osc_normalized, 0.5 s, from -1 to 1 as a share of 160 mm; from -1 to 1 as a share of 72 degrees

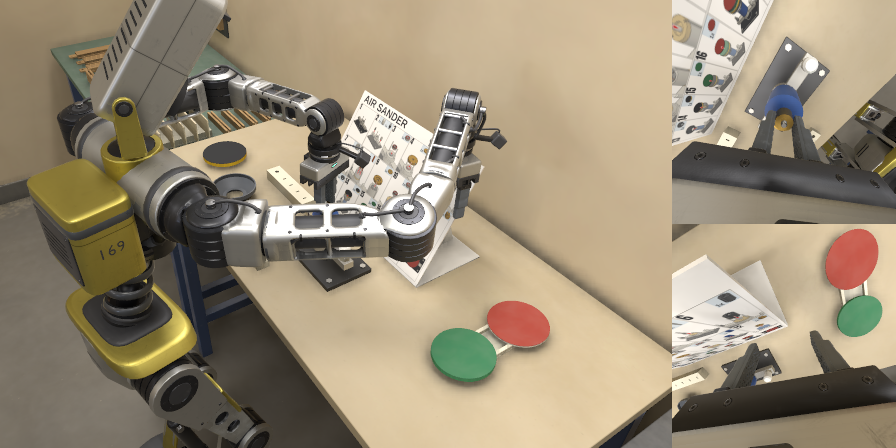R 517 -331 221, 0 0 -100, -34 -94 0, 71. L 394 -102 157, 0 0 -100, -99 -17 0, 24. Base. Camera -330 -886 934, 55 57 -62, 72 -69 0

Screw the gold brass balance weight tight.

[0.000, 0.000, 0.000, 0.000, 0.000, 0.000, -0.28, 0.002, 0.002, 0.000, 0.004, 0.002, -0.821, 1.00, 0.000, 0.000, 0.000]
